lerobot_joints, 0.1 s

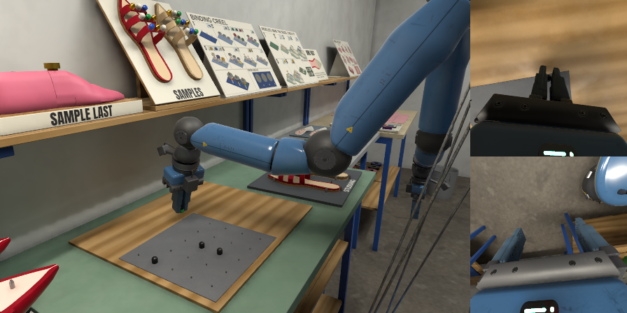R joints 86 0 70 0 -70 -86, 102 -538 647, 0 0 -100, 0 100 0, 94. L joints 11 25 76 8 -86 150, 637 293 869, 28 -9 -96, -32 -95 0, 12. Torso joints 712. Base. Camera 82 894 1243, 51 -81 -28, -85 -53 0
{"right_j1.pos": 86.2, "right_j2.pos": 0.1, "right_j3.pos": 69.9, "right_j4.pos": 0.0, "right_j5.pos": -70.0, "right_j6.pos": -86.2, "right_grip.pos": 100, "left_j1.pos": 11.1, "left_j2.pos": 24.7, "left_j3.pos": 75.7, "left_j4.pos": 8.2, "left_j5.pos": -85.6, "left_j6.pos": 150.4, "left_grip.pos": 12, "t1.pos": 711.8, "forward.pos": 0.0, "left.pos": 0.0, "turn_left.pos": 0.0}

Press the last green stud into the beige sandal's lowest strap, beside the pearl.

{"right_j1.pos": 86.2, "right_j2.pos": 0.1, "right_j3.pos": 69.9, "right_j4.pos": 0.0, "right_j5.pos": -70.0, "right_j6.pos": -86.2, "right_grip.pos": 100, "left_j1.pos": 6.5, "left_j2.pos": 21.8, "left_j3.pos": 81.1, "left_j4.pos": 8.6, "left_j5.pos": -87.5, "left_j6.pos": 150.3, "left_grip.pos": 0, "t1.pos": 711.8, "forward.pos": 0.0, "left.pos": 0.0, "turn_left.pos": 0.0}
